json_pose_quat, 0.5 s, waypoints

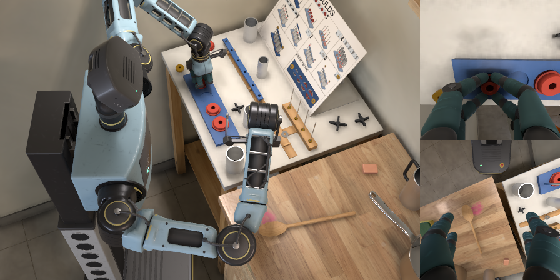R 411 -18 251, 0 0 -100, 0 100 0, 112, tips 19 -66 131, 19 66 131, -19 66 131, -19 -66 131. L 264 426 41, 0 0 -100, 36 -93 0, 2, tips 19 8 130, 19 -10 131, -19 -11 130, -19 11 131. Base. Camera 271 -752 1550, 1 53 -85, 100 -1 0
{"right": {"position": [0.411, -0.018, 0.251], "rotation": [0.000, 0.000, -1.000, 0.001], "gripper": 0.112, "thumb": [0.019, -0.066, 0.131], "index": [0.019, 0.066, 0.131], "middle": [-0.019, 0.066, 0.131], "ring": [-0.019, -0.066, 0.131]}, "left": {"position": [0.264, 0.426, 0.041], "rotation": [0.000, 0.983, 0.185, 0.001], "gripper": 0.002, "thumb": [0.019, 0.008, 0.130], "index": [0.019, -0.010, 0.131], "middle": [-0.019, -0.011, 0.130], "ring": [-0.019, 0.011, 0.131]}, "base": [0.000, 0.000, 0.000]}

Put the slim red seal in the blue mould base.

{"left": {"position": [0.264, 0.426, 0.032], "rotation": [0.000, 0.983, 0.185, 0.002], "gripper": 0.000, "thumb": [0.019, 0.003, 0.128], "index": [0.019, 0.001, 0.126], "middle": [-0.019, -0.002, 0.126], "ring": [-0.019, 0.000, 0.126]}}
